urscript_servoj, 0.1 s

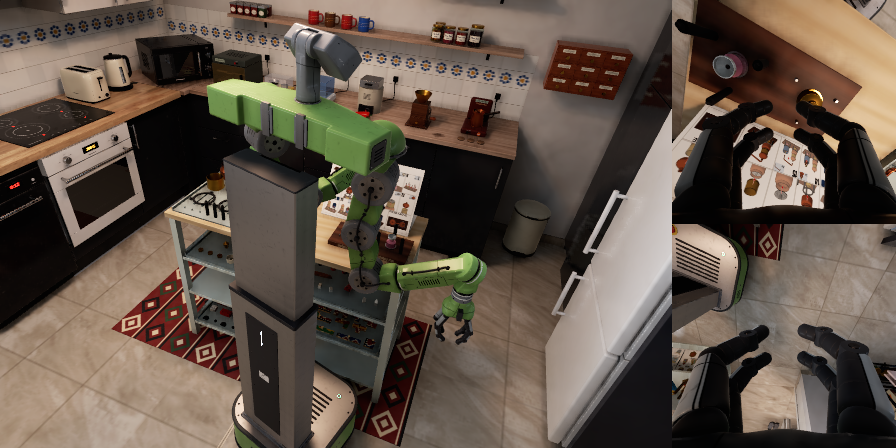R joints 70 -8 7 118 105 158 103, 151 -499 92, -9 -4 -100, 43 -90 0, 31, tips 18 -24 147, 18 23 146, -18 24 147, -18 -24 146. L joints -22 -3 52 63 123 145 94, 481 19 155, 1 -1 -100, -64 77 -1, 25, tips 19 20 146, 18 -20 146, -18 -20 146, -18 20 146. Torso joints 825. Base. Camera -802 -678 1109, 68 45 -58, 59 -81 6
servoj([1.2289, -0.1352, 0.1168, 2.0665, 1.8290, 2.7517, 1.7901]) # right
rq_move(192) # right
set_thumb([0.018, -0.024, 0.147]) # right
set_index([0.018, 0.023, 0.146]) # right
set_middle([-0.018, 0.024, 0.147]) # right
set_ring([-0.018, -0.024, 0.146]) # right
servoj([-0.3888, -0.0517, 0.9039, 1.1065, 2.1415, 2.5358, 1.6488]) # left
rq_move(205) # left
set_thumb([0.019, 0.020, 0.146]) # left
set_index([0.018, -0.020, 0.146]) # left
set_middle([-0.018, -0.020, 0.146]) # left
set_ring([-0.018, 0.020, 0.146]) # left
set_torso([0.825])
set_base([0.000, 0.000, 0.0000])

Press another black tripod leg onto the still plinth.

servoj([1.2279, -0.1338, 0.1160, 2.0656, 1.8298, 2.7504, 1.7921]) # right
rq_move(193) # right
set_thumb([0.018, -0.023, 0.147]) # right
servoj([-0.2363, -0.1193, 0.9642, 1.1384, 2.1012, 2.5949, 1.6005]) # left
rq_move(204) # left
set_index([0.018, -0.021, 0.146]) # left
set_base([0.000, 0.000, -0.0002])
